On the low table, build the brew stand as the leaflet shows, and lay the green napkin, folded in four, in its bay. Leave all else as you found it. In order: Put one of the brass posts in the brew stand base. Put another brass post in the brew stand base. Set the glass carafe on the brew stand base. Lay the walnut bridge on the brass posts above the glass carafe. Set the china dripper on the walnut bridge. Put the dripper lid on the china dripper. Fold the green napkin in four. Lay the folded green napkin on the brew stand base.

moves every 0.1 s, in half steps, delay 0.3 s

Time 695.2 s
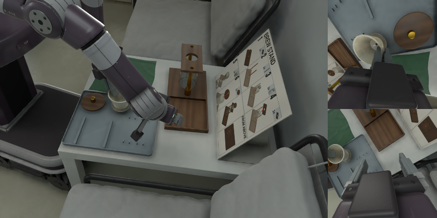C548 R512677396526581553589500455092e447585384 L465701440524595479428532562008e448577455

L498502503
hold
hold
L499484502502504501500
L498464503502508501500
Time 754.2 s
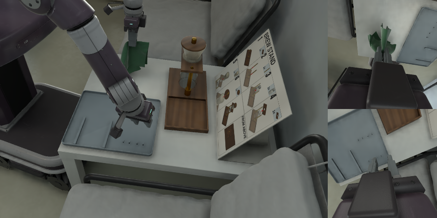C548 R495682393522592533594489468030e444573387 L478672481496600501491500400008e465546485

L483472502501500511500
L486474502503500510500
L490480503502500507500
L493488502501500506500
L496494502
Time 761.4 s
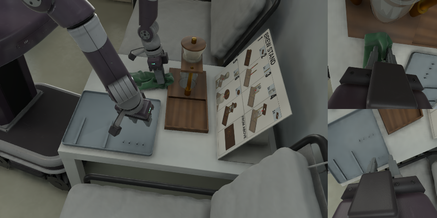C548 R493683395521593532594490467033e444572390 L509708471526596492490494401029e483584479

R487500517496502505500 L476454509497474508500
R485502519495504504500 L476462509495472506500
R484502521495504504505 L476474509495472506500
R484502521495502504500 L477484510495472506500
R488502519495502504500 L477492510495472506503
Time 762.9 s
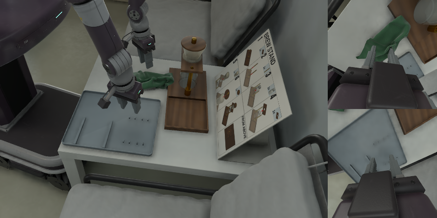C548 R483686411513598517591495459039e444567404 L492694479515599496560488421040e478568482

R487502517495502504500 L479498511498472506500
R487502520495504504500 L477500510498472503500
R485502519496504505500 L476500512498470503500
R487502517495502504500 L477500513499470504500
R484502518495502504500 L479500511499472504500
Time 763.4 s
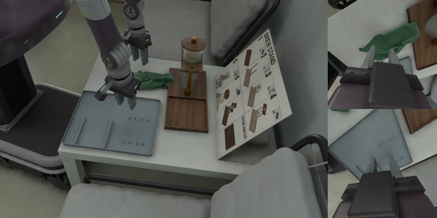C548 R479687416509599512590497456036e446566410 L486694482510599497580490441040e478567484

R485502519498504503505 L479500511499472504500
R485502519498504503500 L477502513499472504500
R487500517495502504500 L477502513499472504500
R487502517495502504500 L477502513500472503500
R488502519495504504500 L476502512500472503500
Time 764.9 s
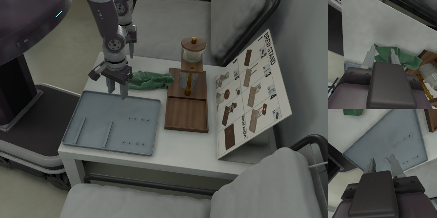C548 R470689429500600500586500449040e446566424 L470696491502600500600498509040e481570489

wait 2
R499502514500504500503 L501496511500502500500
R500504530500508500500 L505494526500504500503
R500508546500512500495 L508494542500508500500
R500510556500514500494 L511494549502510501494
R501510558500516500500 L512492550502510501500
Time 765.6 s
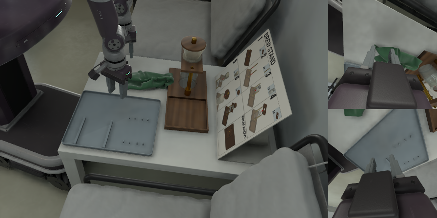C548 R470690431500600500585500447043e446567427 L471696493502600500600498508040e481569493

R502510557500516500500 L511490549502510501500
R506508558501516498500 L509492544502508501500
R506510558503516500497 L506496538502506501500
R505512556503516500507 L505496529502506501500
R503514555501514498500 L503496520
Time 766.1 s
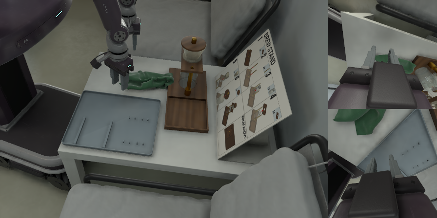C548 R471693447500600499576499435037e445572438 L474694506500600500600499499037e480567508

R504524548501512498500 L501496508500502500500
R502534540502510501500
R503536532502508501500
R502532524501506498500
R502526517
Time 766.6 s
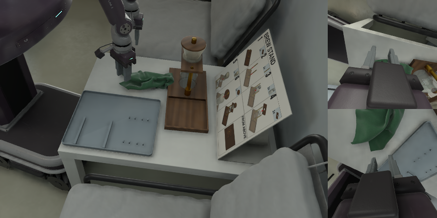C548 R472698462500600499567500425034e444580447 L475693512500600500600500495037e479566513

R501518511501502498500
R499508504
hold
hold
hold
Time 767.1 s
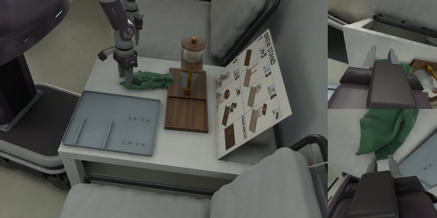C548 R473706467500600500563500423034e444588450 L475694512500600500600500495037e479566513

R498506499
R498514499
R498522499
R498526499
R498520499
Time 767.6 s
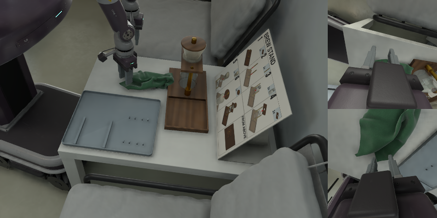C548 R473708467500600500563500423034e444589450 L475694512500600500600500495037e479566513

R498512499
R500508500
R499506502
R498504499
hold
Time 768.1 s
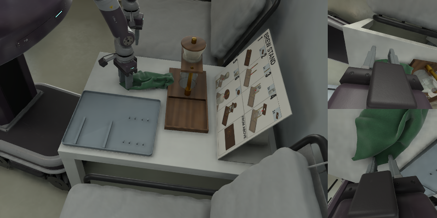C548 R473713467500600500563500423034e445594451 L475694512500600500600500495037e479566513

hold
R498502499500500500495
hold
hold
hold
R496502499500500500495
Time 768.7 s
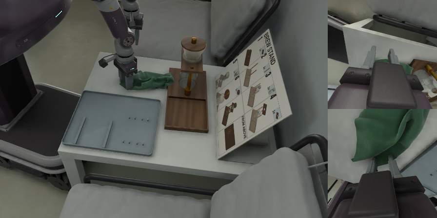C548 R473714467500600500563500423029e445595451 L475694512500600500600500495037e479566513

hold
hold
R497502498502500501495
hold
hold
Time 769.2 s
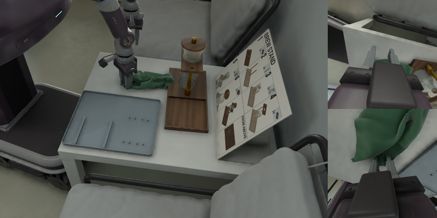C548 R473714467501600500563499423024e445594451 L475694512500600500600500495037e479566513

hold
R497502498499500502495
hold
hold
hold
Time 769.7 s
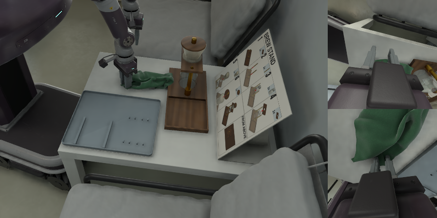C548 R473714467500600500563500423014e445594451 L475694512500600500600500495037e479566513

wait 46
R497502500500500500495
hold
hold
R497502498
R497502498502500501497
hold
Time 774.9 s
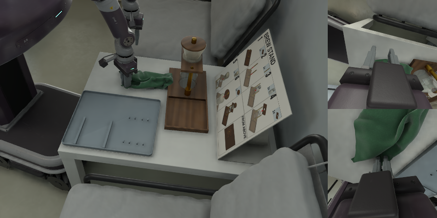C548 R473714467500600500563499422009e445595451 L475693512500600500600500495037e479566513

R496502499500500500504
hold
R497502498500500500495
hold
hold
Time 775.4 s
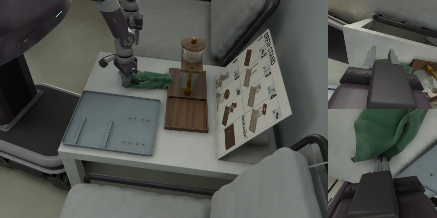C548 R473714467500600500563500422003e445594451 L475694512500600500600500495037e479566513

hold
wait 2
R496492495499496502500
R494480488499492502500
R493470487500490500500
R491466486500488500500
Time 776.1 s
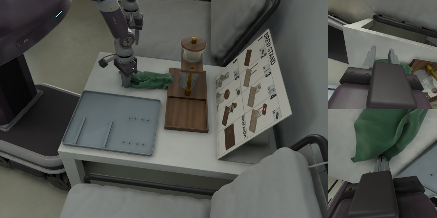C548 R473713467500600500564500423002e445594450 L475694512500600500600500495037e479566513

R491470483500486500500
R490476477500484500500
R488484476500484500500
R488492476500484500500e509484492 Le498500499
R488496473500484500500
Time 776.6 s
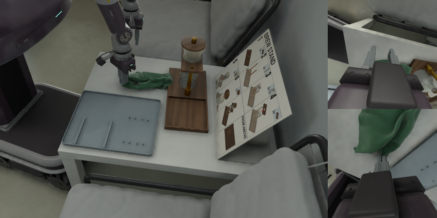C548 R471706463500600500572500431002e444586448 L475694512500600500600500495037e479566513

R486496472500484500500 L498498499501500498503
R485496473499484502500 L498500493
R488494473500482500500 L497502485500500500496
R488494473500482500500 L495502476500502500500
R486494472498484499500 L495502471500502500497
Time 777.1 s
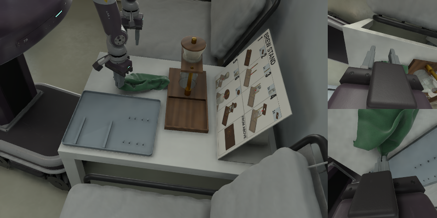C548 R468704455500600500583500444002e446581444 L475694511500600500600500495040e479567512

R486494472498484499500 L495502471
R488494473500484500500 L493502470500502500500
R489494471500484500500 L494502468
R488496470499484502500 L494502468498502499500
R487496467499484502500 L493500470498502499503
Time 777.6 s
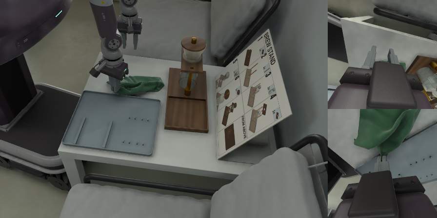C548 R464703447501600500591500458002e447578440 L474695504500600500600500494036e480568504

R486496462500484500500 L493500470
R488498460500484500500 L496502469500502500496
R486500462500484500500 L496502469
R488498460500484500500 L494502468500502500500
R486496459500484500500 L493500470
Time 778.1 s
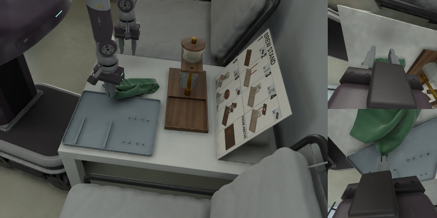C548 R461702438500600500596500473002e448576433 L473696495500600500600500492035e480569494

R488498463500486500500 L495500474498502499500
R490500470500488500500 L494500478
R494500478500490500500 L495500484
R497500485500494500500 L496500489
hold
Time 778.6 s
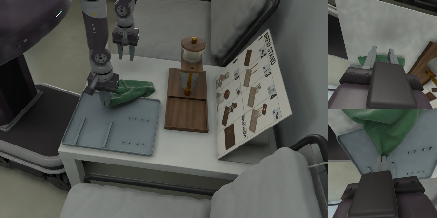C548 R458702428500600500599500487002e449576426 L472696487500600500600500491035e479570486

R498498499 L498498499
L498498499500502500500
hold
L500498500500500500500
hold
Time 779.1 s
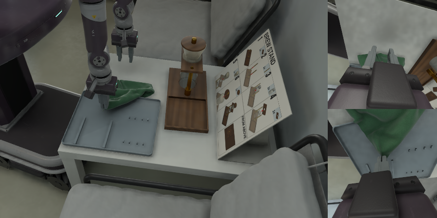C548 R458702426500600500599500490002e449576424 L471697486500600500599500490035e479570484

hold
hold
R502488501501498498500 L498498499496498499500
R505476504 L500496497490498500505
R505466506500496500500e483472502 L498494496486496499500e503498512
R508460509500496500500e480468503 L499494494481496498500
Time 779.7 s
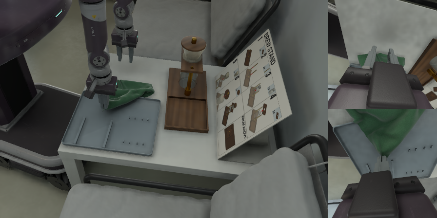C548 R458702426500600500599500490002e449575424 L471697486500600499600500490035e479570485

R511456509500496497500 L501492496478496499500
R513456510500496497500 L501492496480494500500
R511458509500496500500 L499492494480494500500
R514456508500496500500 L499492494478494499505
R513456510500496497500 L499490494478494499500
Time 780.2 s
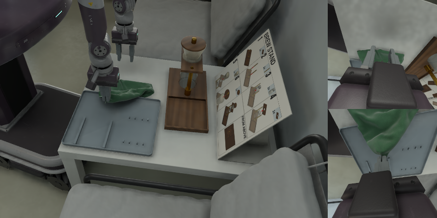C548 R461692428502600500600498493002e444565425 L472695485501599484600498494040e481570494

R511458509500496497500 L499490494480496500500
R511458509500496497500 L499490494481496498500
R511458509500496497500 L499490494481494498500
R511456509500496497500 L498490496480494500500
R511456509500494497500 L499490494478496499500
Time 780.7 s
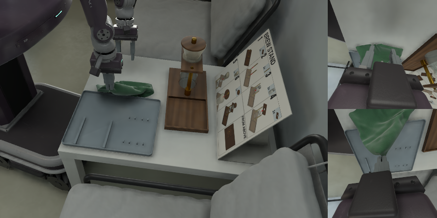C548 R465680430504600500600496497002e439556426 L472693483503594465600497500045e482571505

R510458507499494494500 L499490494478496499504
R511458506499496494500 L499490494480494500503
R512458507499496494500 L499490494481494498500
R512458507498496493500 L499490494480494497500
R512456507498496493500 L501488496478496499500
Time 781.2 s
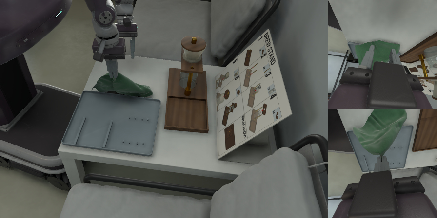C548 R468668433508600499600492502002e433547426 L472691482506585448600496505048e482574516

R510456507500496493500 L501488496480496500503
R510456507500496493500 L501490496481494498500
R512456507499496494500 L498490496481494498500
R512458507499496494500 L498490496480496500500
R511458509498494493500 L500490497478496499504
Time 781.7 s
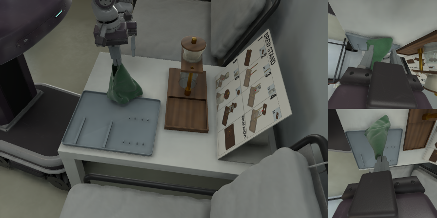C548 R472656435515599499599485506002e426540425 L473688481510574433599497511051e481579526

R511458509498494493500 L500488497478494499500
R510458507499496494500 L500488497481494498500
R511462506500496493500 L500490497483496499500
R508468506 L498490496486496499500
R505474504500498497500 L500492497488496499500
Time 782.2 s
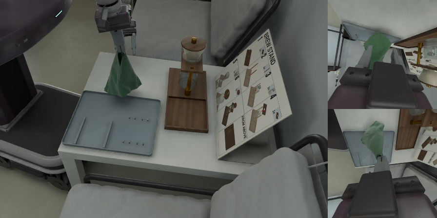C548 R475645437520598498597480510002e420535425 L473685480514559421599499517055e479585534

R504482501500498497500 L500494497493498500504
R503490500 L498496499496500499500
L498498499498500499497
hold
hold
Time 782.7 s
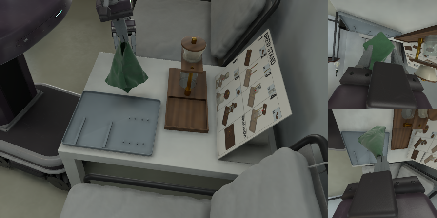C548 R477638439524597499596476513002e417533424 L473684479517550415598500519059e478588537

hold
hold
hold
hold
hold
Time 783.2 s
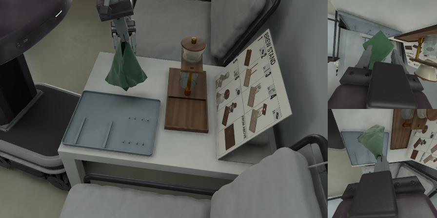C548 R477638439524597499596476513002e417533424 L473684479517550415598500520056e478588537

hold
hold
hold
hold
hold
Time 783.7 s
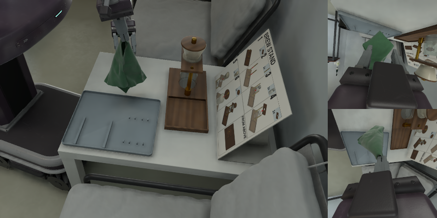C548 R477638439524597499596476513002e417533424 L473684479517550415598500520056e478588537

hold
hold
hold
hold
hold
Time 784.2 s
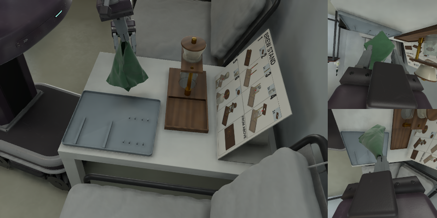C548 R477638439524597499596476513002e417533424 L473684479517550415598500519056e478588537

hold
hold
hold
hold
hold
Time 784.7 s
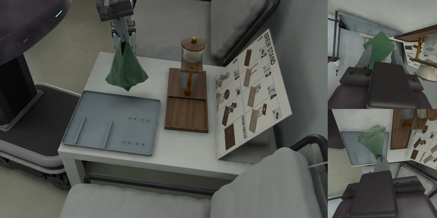C548 R477638439524597499596476513002e417533424 L473684479517550415598500520056e478588537

hold
hold
hold
hold
hold
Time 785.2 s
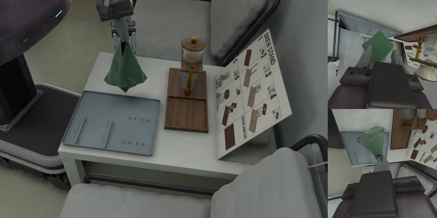C548 R477638439524597499596476513002e417533424 L473684479517550415598500519056e478588537

hold
hold
hold
hold
hold
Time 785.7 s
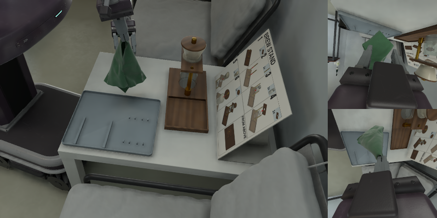C548 R477638439524597499596476513002e417533424 L473684479517550415598500520056e478588537

hold
hold
hold
hold
hold
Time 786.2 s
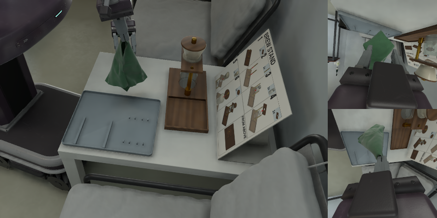C548 R477638439524597499596476513002e417533424 L473684479517550415598500519056e478588537

hold
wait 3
R498498499501504498500
R500496497503510500500
R500496497503516500500
R501496498506520499500
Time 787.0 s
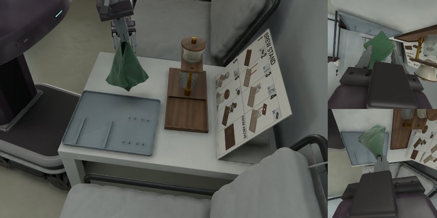C548 R478638439524597499596476512002e417533424 L473684479517550415598500519056e478588537

R502494497507524500500
R504494495507528500500
R504494495507532500500
R504492495508534499500
R504490495508536499500
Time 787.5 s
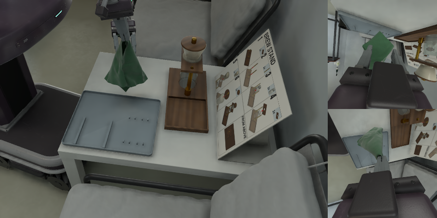C548 R478637438524597499597476493002e417533424 L473684479517550415598500520056e478588537

R504492495508536499500
R504492495508534499500
R504492495509534502500
R502492497509536502500
R502494497508536499500
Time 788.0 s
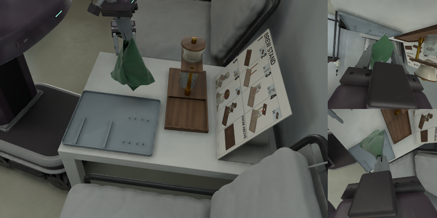C548 R480635437524597499589478459002e417532423 L473684479517550415598500520056e478588537

R504494495508534499500
R504492495507534500500
R505492496507536500500
R506492495508536499500
R505492494508534499500
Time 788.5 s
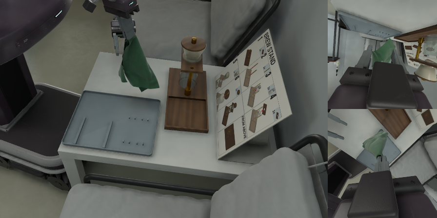C548 R481633436523597499570483430002e417532423 L473684479517550415598500520056e478588537

R504494495510534500500
R504494498509536502500
R504494498507536500500
R502494497508534499500
R500496497508534499500
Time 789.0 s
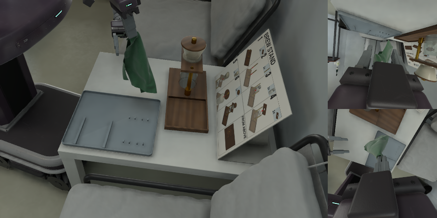C548 R483632435522598499545489411002e418533422 L473684479517550415598500520056e478588537

R497498498507536500500
R498500499507536500500
R498500499507534500500
R497498498508534499500
R497498498508536499500
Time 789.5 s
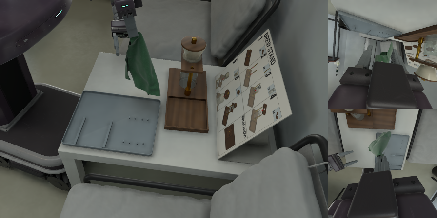C548 R484631435521598499508497400002e418533422 L473684479517550415598500520056e478588537

R498498499507536500500
R498498499507534500500
R498498499507534500500
R497498500508536499500 L497498498500498500500
R497498500508536499500 L497496498500496500503
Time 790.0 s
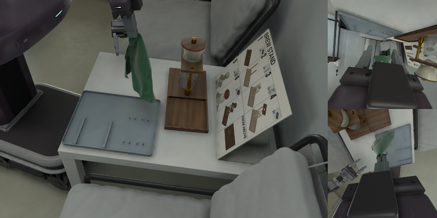C548 R484632435520598499474504403002e419533422 L473684479517550415598500520056e478588537

R498498499507536500500 L496496495500494500500
R498498499507536500500 L496496492500492500495
R498498499507534500500 L496494492500490500500
R498498499507534500500 L496494492501490498500
R498498499507536500500 L494494491500492500500
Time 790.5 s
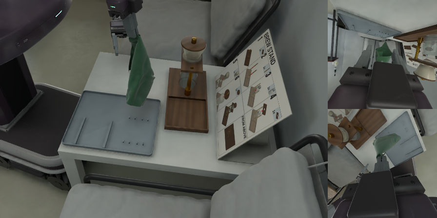C548 R484631435520598499443510419002e419533422 L472683479520550416597500523058e478589537

R496498499507536500500 L496494492500492500500
R497498500506536499500 L495494494500490500500
R498498499507536498500 L495492494500490500503
R498500499508534499500 L498492493500492500500
R498500499507534500500 L496494492500492500495
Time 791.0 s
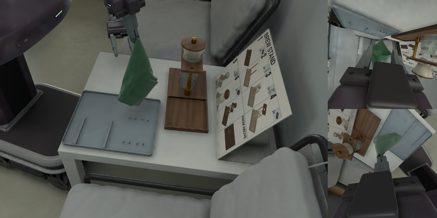C548 R484631435519598499419515444002e419534422 L472682477527550418595500532054e478590536

R498498499507536500500 L494494491500490500500
R497498500507536500500 L494494491500490500500
R497498500507534500500 L496494492498492499500
R498498499506534499500 L496494492498492499500
R498498499506532499500 L495494494500492500500
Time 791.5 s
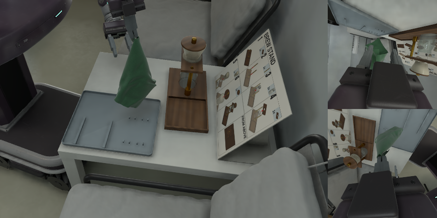C548 R484631435518598499405518476002e419534422 L471681475534550421592501540052e479591535

R498498499506530499500 L493492492501492498500
R498498499504526501500 L496492492501490498503
R498498499504522501500 L496494492500490500500
R498498499503518500500 L495496494500492500500
R497498498503512500500 L494498495500494500495
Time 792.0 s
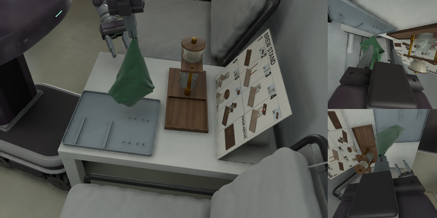C548 R484631435518598499402518507002e419534422 L470679473541550424588500547052e480593532

R497498498503508500500 L495496496500496500500
R498498499500506500500 L497496498500496500500
R498498499500504500500
hold
hold
